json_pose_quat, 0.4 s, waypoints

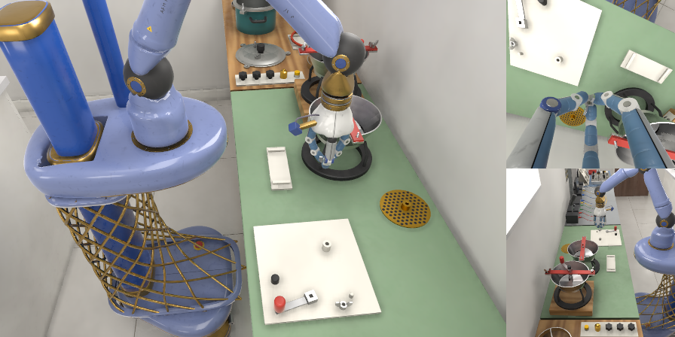R 450 -183 204, 0 -1 -100, 18 98 -1, 9, tips 0 -13 147, 9 6 145, -11 8 146. Base. Camera 234 -757 755, 6 71 -70, 100 -9 -1
{"arm": {"position": [0.450, -0.183, 0.204], "rotation": [0.002, 0.091, 0.996, -0.005], "gripper": 0.009, "thumb": [0.000, -0.013, 0.147], "index": [0.009, 0.006, 0.145], "middle": [-0.011, 0.008, 0.146]}, "base": [0.000, 0.000, 0.000]}

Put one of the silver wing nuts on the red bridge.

{"arm": {"position": [0.533, -0.106, 0.235], "rotation": [0.001, -0.001, 1.000, -0.002], "gripper": 0.000, "thumb": [0.000, -0.001, 0.140], "index": [-0.002, -0.001, 0.139], "middle": [0.001, -0.005, 0.137]}}
